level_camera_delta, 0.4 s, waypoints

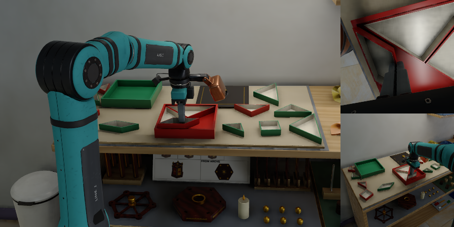R -4 691 1394, 0 100 0, 15 0 99, 2. Camera 1556, -3 43 90, 100 6 0

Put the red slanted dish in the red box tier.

R500518500500500500498
